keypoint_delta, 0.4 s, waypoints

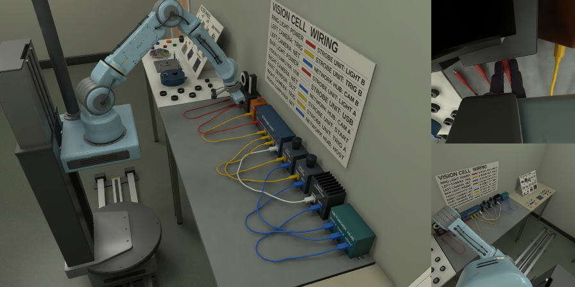R 95 822 1376, 30 95 9, 29 0 -96, 10. Base. Camera 863, -1 61 80, 100 1 0

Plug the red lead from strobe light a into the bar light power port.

R505501502505500490499500510 B500500500
